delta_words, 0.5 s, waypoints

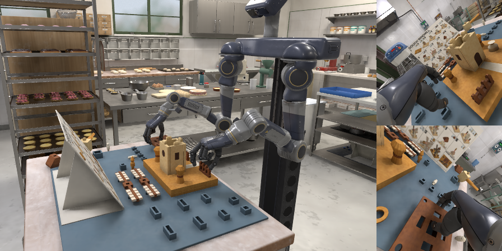R -163 491 1378, -1 100 0, -84 -1 -55, 42, tips 15 20 124, 24 77 125, 6 77 125, -10 40 60, -21 40 54. L 59 425 950, -31 95 -2, 95 31 5, 48, tips 14 -15 124, 24 -78 125, 6 -78 125, -10 -40 66, -21 -39 60. Base. Camera 1448, 0 28 96, 100 -1 0

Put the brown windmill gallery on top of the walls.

R right 20 up 72 near 87 cw 1 close 14t501514497i499492499m500492498r500501497l500501498 L right 0 close 1t500500500i500500500m500500500r500500500l500500500 B500500500
